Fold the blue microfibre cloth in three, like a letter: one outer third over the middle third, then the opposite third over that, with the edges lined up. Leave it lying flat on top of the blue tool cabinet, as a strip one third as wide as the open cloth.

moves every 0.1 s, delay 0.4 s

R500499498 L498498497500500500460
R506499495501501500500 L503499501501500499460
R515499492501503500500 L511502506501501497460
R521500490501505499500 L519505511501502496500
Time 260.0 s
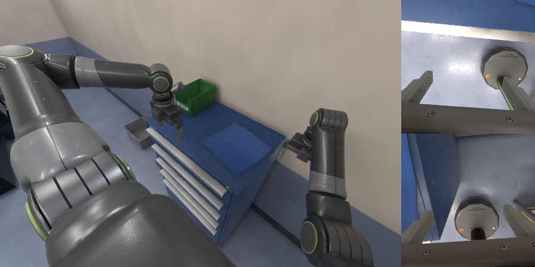C544 R585632337500600500572500431110e565602270 L469614363500600500572500431110e402543338

R526499489502506499500 L529508517503502495460
R528500487502506499500 L538511520503502493460
R529500486502506499500 L541513521503503492460
R528499486502506499500 L541516521504503492465
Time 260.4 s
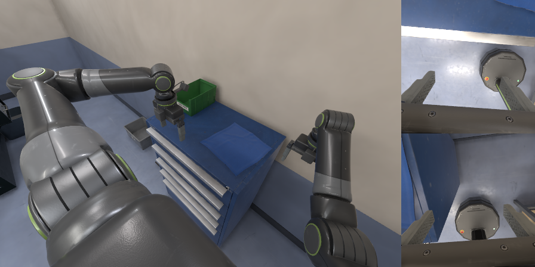C544 R588632336500600501571500429110e567603270 L472614365502600500572499430103e402556339

R527498486503506499500 L539518521504503492500
R526498487503506499500 L537520521504503492500
R527499487502506499500 L535523520504503492500
R527500487502506499500 L533525519504502493500
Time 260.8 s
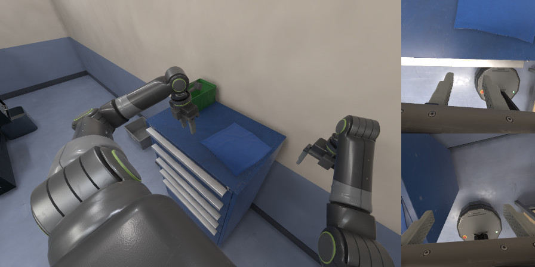C544 R602632330502600504563502422110e573605265 L489620375514599504568493427038e416589344

R528500487502506499500 L526523515504502494500
R525499489502505499500 L519517510503502495500
R514498492 L509509505502501497500
hold
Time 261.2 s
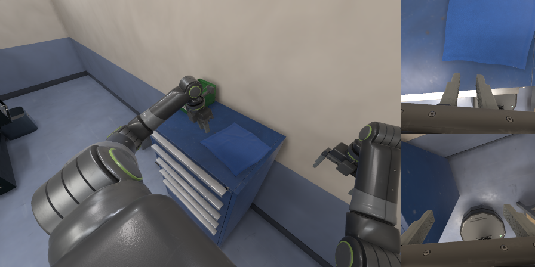C544 R614632325504600507555504417110e581607261 L505630385526596507564489424025e434606344

R499499498
hold
hold
hold
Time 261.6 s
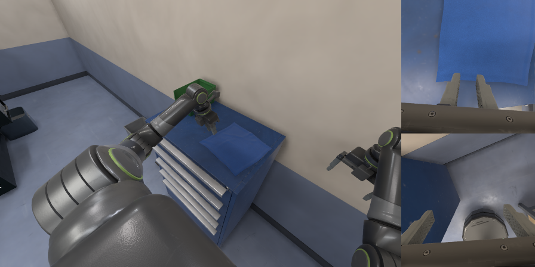C544 R622632322505599509550505414110e587607257 L512636389531595509561488422025e441613342

R501499497 L501498497
R501499496 L501497496
hold
hold
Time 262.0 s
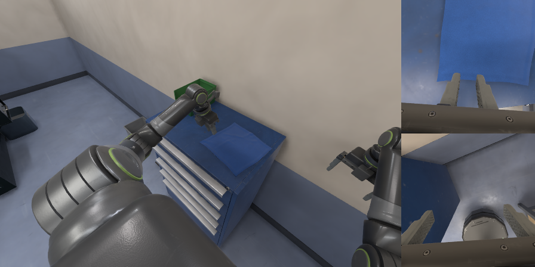C544 R622632322506599509551505414110e587607257 L512636389531594510561488422025e441613342

hold
L504505509
L510511520
L514516528
L516520533
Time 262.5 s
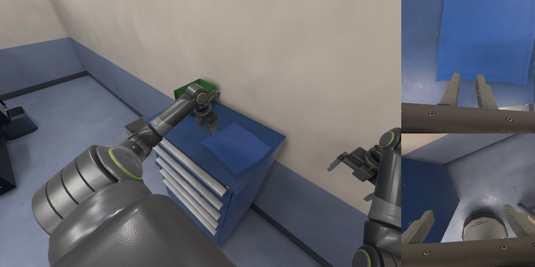C544 R622632321506599509550505414110e587607257 L512636389531594510561488422025e441613342

L517523535
L516525534
L513526529
L511526523
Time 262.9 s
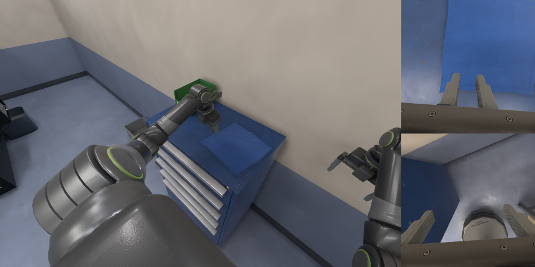C544 R622632322506599509551505414110e587607257 L516641397531594509561487422025e449614343

L506523514
L503518506
L500509501
L500502498501500500500
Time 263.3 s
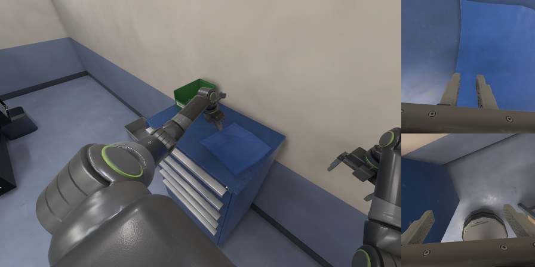C544 R622632321506599509551505414110e587607257 L523653412532594509561487422025e464611346

hold
hold
hold
hold
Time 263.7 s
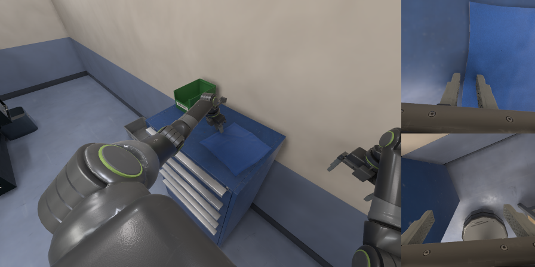C544 R622632321506599509550505414110e587607257 L525661416531594509561487422025e470610347

L499498499
hold
L499498498
hold
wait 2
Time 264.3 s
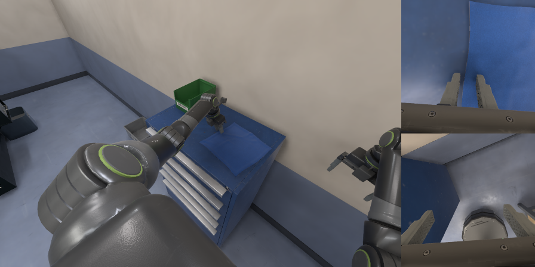C544 R622632321506599509551505414110e587607257 L525661416531594510561488422025e470610347

L500499498
L501501497
L501503496
L500504496
L500504497
L500504498
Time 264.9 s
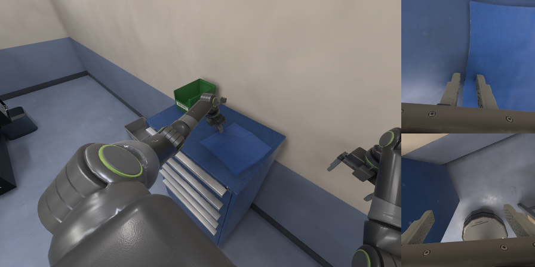C544 R622632321506599509551505414110e587607257 L525661417531594510561488422025e470610347

L500498498
hold
hold
hold
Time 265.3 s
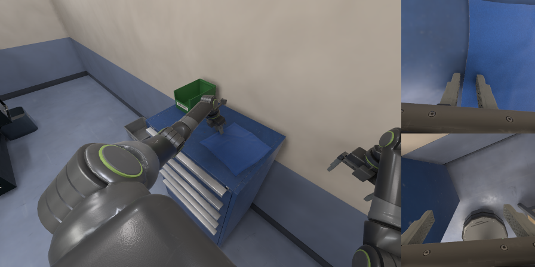C544 R622632321506599509551505414110e587607257 L525663416531594510561488422025e470610347

hold
hold
L500499498
L500501498
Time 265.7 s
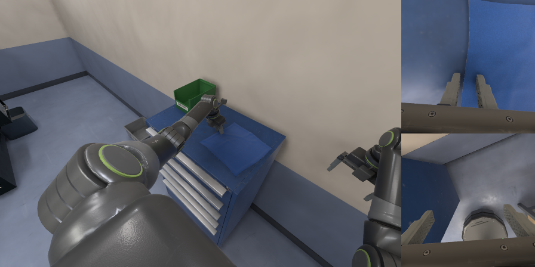C544 R622632321506599509551505414110e587607257 L525663416531594510561488422025e470610347

L501501497501501499475
L503501494
L505501493
L505501492499500500500
L505501492
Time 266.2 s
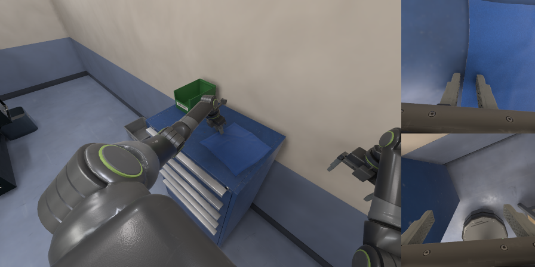C544 R622632321506599509551505414110e587607257 L525663416532594510561488422025e470610347

hold
hold
L500502498
hold
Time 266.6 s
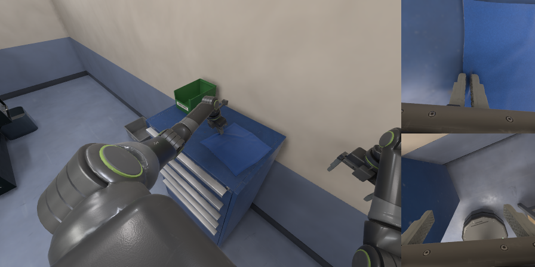C544 R622632321506599509551505414110e587607257 L527663415532594510560488421008e470612346

hold
hold
L501495497505497505500
L502491496510494510500
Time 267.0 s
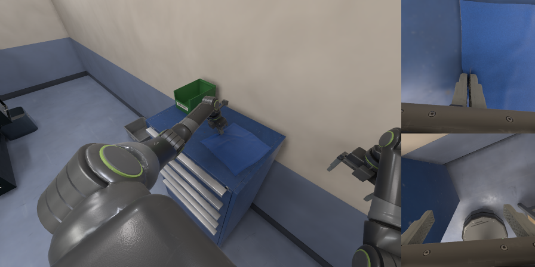C544 R622632322506599509551505414110e587607257 L527663414532594510560488421003e470612346

L506489493511491511500
L509489490511489510500
L511491489510488510500
L513494489509488510500
L515495489509488510500
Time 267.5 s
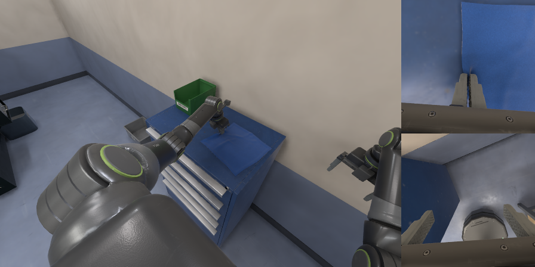C544 R622632321506599509551505414110e587607257 L527661413525595518564498423003e471615343

L515497489508487511500
L515499489507487511500
L516498488507489511500
L515498485507495511500
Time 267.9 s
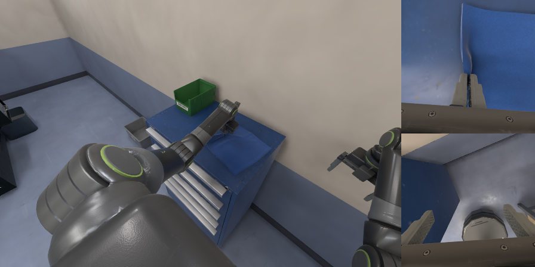C544 R622632321506599509550505414110e587607257 L532658410506594535575519437003e480620337

L513498482507503511500
L510499480507509509500
L508500478506513508500
L506501477505516507500
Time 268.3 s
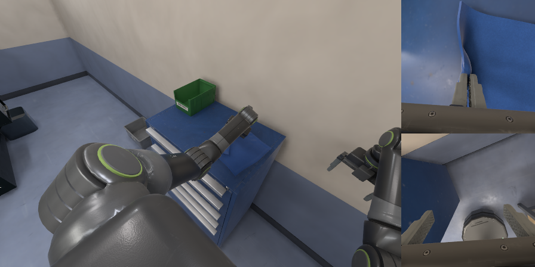C544 R622632321506599509550505414110e587607257 L539658405483588544581538455003e495619331

L505501478504517505500
L505503480502517502500
L504504482500516501500
L502502489500510500500
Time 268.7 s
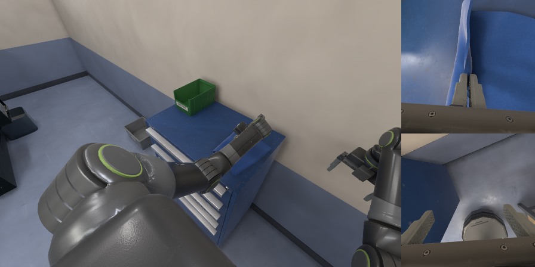C544 R622632321506599509550505414110e586607257 L544658397477581554569553451003e500624321

hold
hold
hold
hold
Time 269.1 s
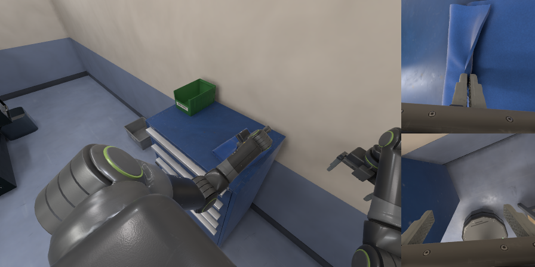C544 R622632322506599509551505414110e587607258 L547659389489578561552557437003e497632310

hold
L498499499
hold
hold
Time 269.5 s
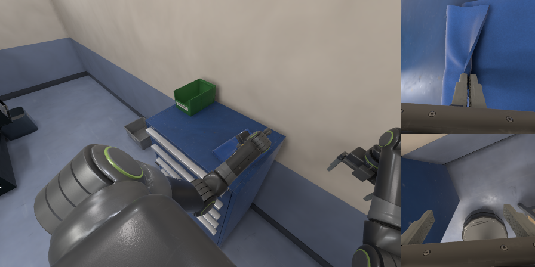C544 R622632322506599509551505414110e587607257 L547659388491578562551557436003e496632309

hold
L499499498500501500515
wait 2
L500499499
hold
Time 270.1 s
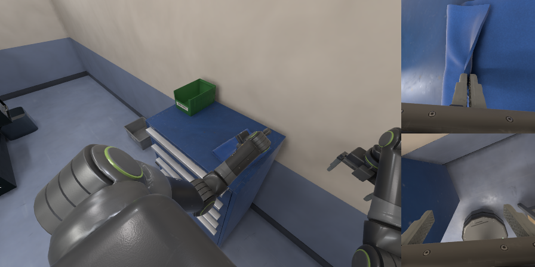C544 R622632322506599509550505414110e587607257 L547659388491578562551557436003e496632309

hold
L501496497
L503490494498500499500
L507486488495501496510
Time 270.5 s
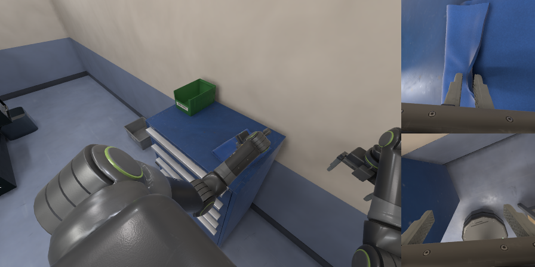C544 R622632322506599509550505414110e587607257 L547659388491578562550557435017e496633309

L512486482491500493500
L517489474489500492500
L521493468489500491500
L521501467488500491500
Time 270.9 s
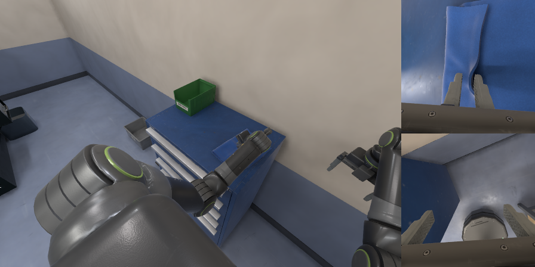C544 R622632322506599509551505414110e587607257 L547658387492579561550556434018e496632309

L518509471488500491500
L513514478488500491500
L507516487488500491500
L502512494491500493500
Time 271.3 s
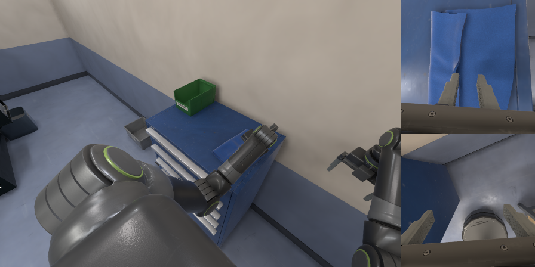C544 R622632322506599509551505414110e587607257 L555653377502588548556539427028e500631307

hold
L499500499499500499500
hold
hold
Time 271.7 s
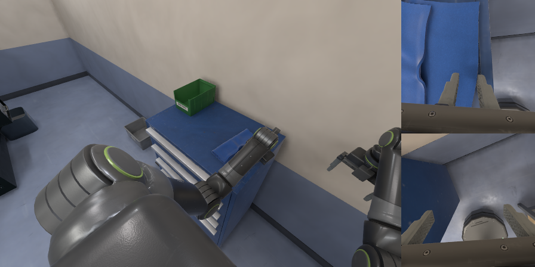C544 R622632322506599509551505414110e586607258 L561659368514594532560517422028e499632307

hold
hold
L500499500
hold
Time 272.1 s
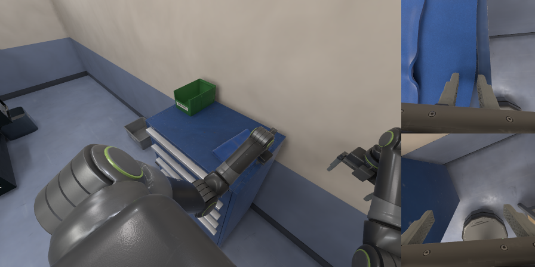C544 R622632322506599509550505414110e587607257 L561660367517594528560512421028e497632308

L500499499
hold
hold
L499502499
L499505499
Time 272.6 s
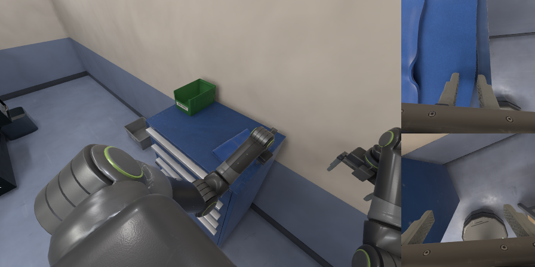C544 R622632322506599509550505414110e587607257 L561660367517594528560513421028e497632308

L499505498
L499503498
L499501498500500499500
L499500499
L498500501500500500472
L496500504
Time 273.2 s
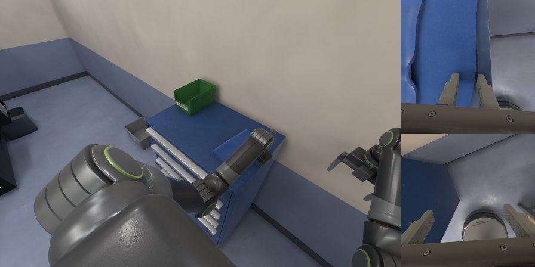C544 R622632322506599509551505414110e587607257 L561662367517594528560513421028e497632308

L494500505
L495500505
L496500503
hold
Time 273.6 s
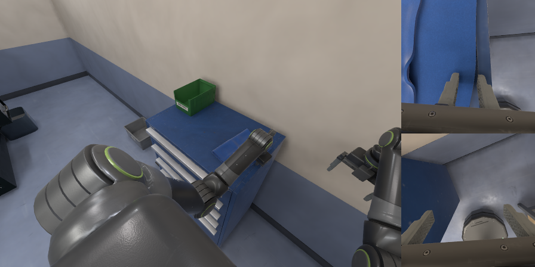C544 R622632322506599509551505414110e587607258 L561663367518594528560512421028e497633308

L499501499
hold
hold
hold
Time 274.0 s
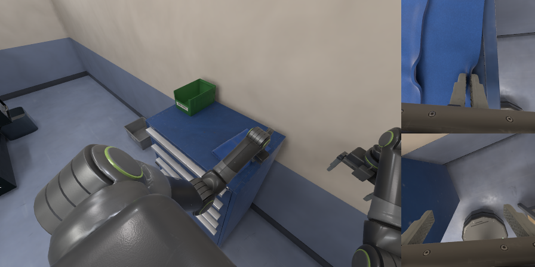C544 R622632322506599509551505414110e587607257 L560663369518594528560512421004e495632309

L499494500494498496500
L498489501489497492500
L495487504487496490500
L492487507487496489500
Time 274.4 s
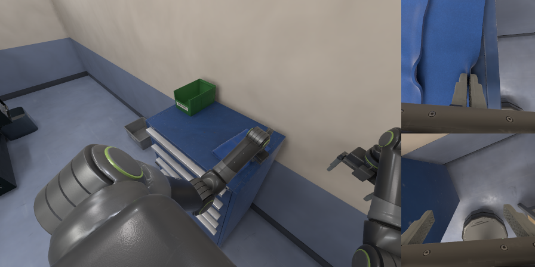C544 R622632322506599509551505414110e587607258 L559663370518594528560512421003e495633310

L489488510488495489500
L487489511488494489500
L485492512488494489500
L484494514489494489500
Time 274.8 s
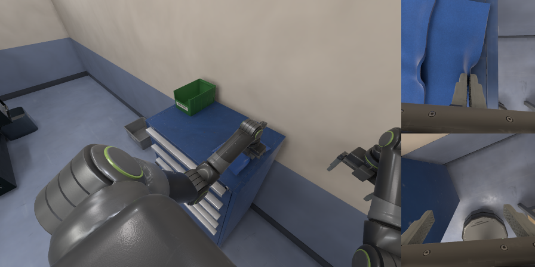C544 R622632322506599509551505414110e587607257 L558659371527595515565493424003e491631316

L482495517489496488500
L481497520489499488500
L481499523490502489500
L481500526490505490500
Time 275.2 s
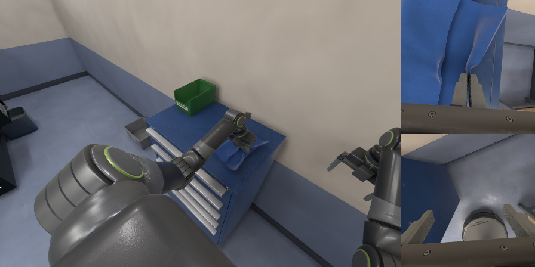C544 R622632322506599509551505414110e587607257 L552655377542591501568469433003e479628327

L483501526491506491500
L486502524493507493500
L488503519497507497500
L491503513500506499500
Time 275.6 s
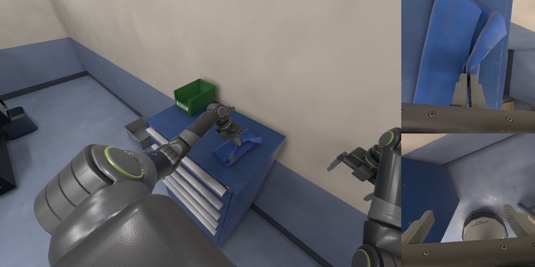C544 R622632322506599509551505414110e587607257 L545655385555583489563450440003e467622337

L495501506500504500500
L498499500
hold
hold
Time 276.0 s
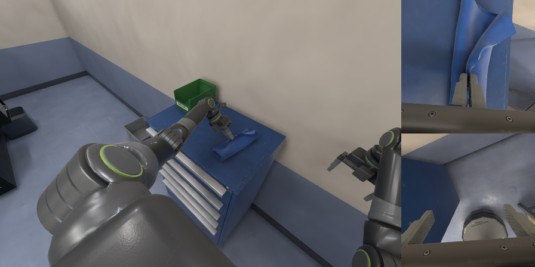C544 R622632321506599509551505414110e587607257 L538657397561575474550438439003e468611346

hold
hold
L500498496
L501497496
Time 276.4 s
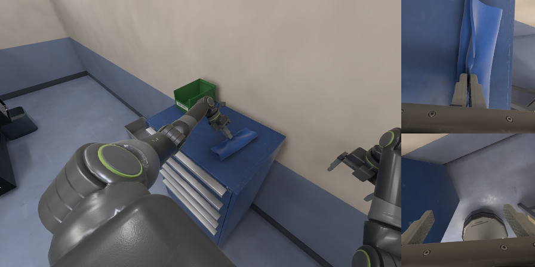C544 R622632321506599509550505414110e587607257 L537657399560575472549438438003e471609348

hold
L500498497
hold
hold
hold
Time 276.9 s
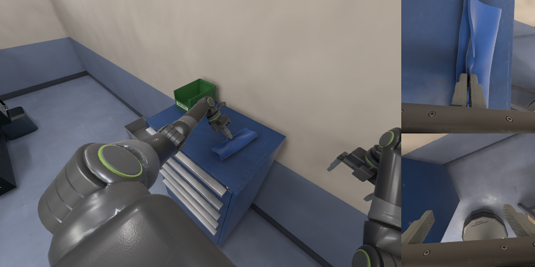C544 R622632321506599509551505414110e587607257 L537657398560575472549438438003e470609348

L499498498500500500515
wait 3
L500499497
hold
L499495499503500501500
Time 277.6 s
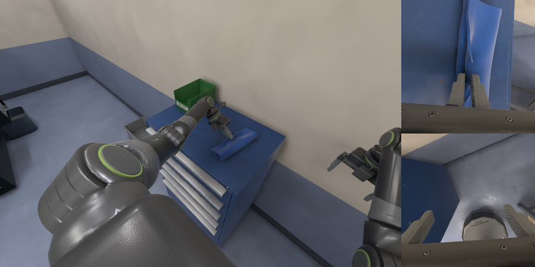C544 R622632321506599509551505414110e587607257 L537657398560575472549438438010e470609348

L496489503507500504500
L493482504508501505510
L490475503508501506500
L484470499509500507540
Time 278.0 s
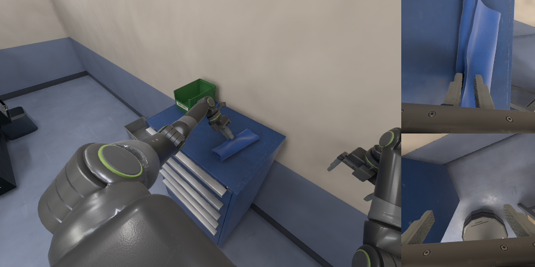C544 R622632321506599509551505414110e587607257 L537657398560575472549438438018e470609348

L478468493510500507540
L472470487510500507540
L470472483510500508530
L469476480510500508500
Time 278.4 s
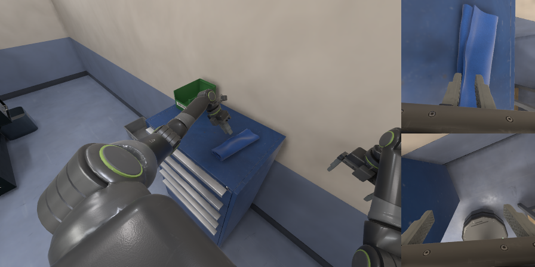C544 R622632321506599509551505414110e587607257 L534650400554582480552449432021e466609348

L469480477509500508500
L472484478508500507500
L477488481507501506500
L485492487505501504500
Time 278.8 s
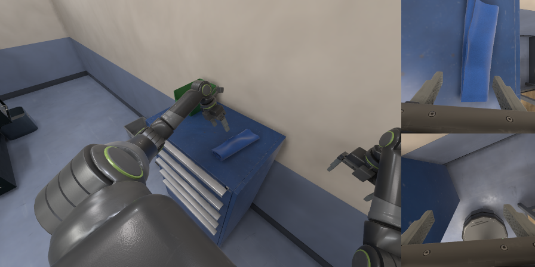C544 R622632321506599509551505414110e587607257 L523637396544590495558467425079e452610346

L494496494
hold
hold
L500499498
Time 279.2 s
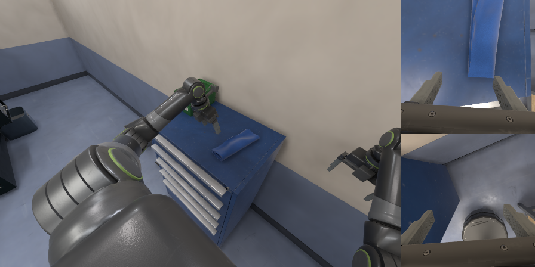C544 R622632321506599509551505414110e587607257 L511630388534594507560484422080e438608344

hold
hold
hold
hold
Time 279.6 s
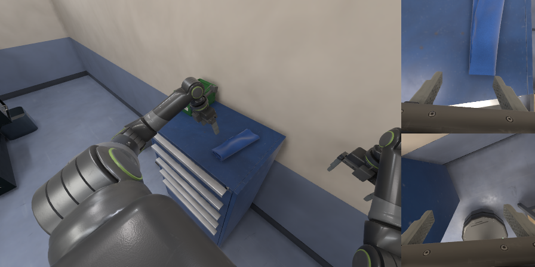C544 R622632321506599509551505414110e587607257 L510629386533594508560486421080e436608344

hold
hold
hold
hold
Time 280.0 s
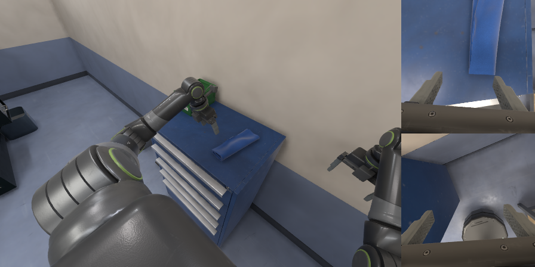C544 R622632321506599509551505414110e587607257 L510629386533594508560486421080e436608344

hold
hold
hold
hold
